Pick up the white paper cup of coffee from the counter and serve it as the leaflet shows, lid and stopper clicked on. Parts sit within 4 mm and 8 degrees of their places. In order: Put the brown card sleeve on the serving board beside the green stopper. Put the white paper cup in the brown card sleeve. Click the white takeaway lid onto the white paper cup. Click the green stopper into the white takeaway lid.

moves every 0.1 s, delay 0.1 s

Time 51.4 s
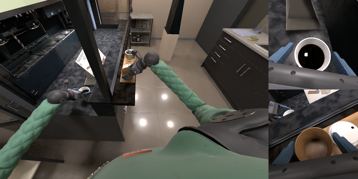C550 R484615386427564525533500595102e616652327 L401650373523563574596500471106e340644220

hold
hold
hold
L500498499
hold
hold
hold
R501499499500500500484 L501498499500500500472
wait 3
R500493499 L502494502
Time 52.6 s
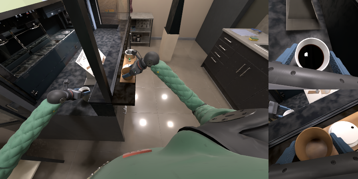C550 R484615386427564525533500595089e617652327 L401650373523563574596500471083e340644220

R500484499500500501496 L504486508500502500500
R502474503 L506473515500504500500
R505467511 L508462521500505500496
R509468523500501500500 L510455526500506500500
R512479536 L511452529500507500500
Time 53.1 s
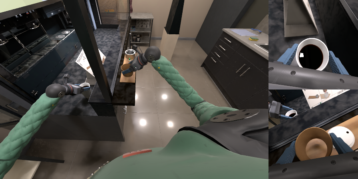C550 R485605388427564525533500594089e615648333 L404640379526564573594500467080e339642229

R515490544500502500500e496490514 L513451529501508500500
R516494546e496493511 L514451528501507501500
R516495546501502500500e496492512 L517451529501509500500
R515496546501502500500e495491513 L520454528500511500500
R515495544501502500500e494491513 L524456528500513500500
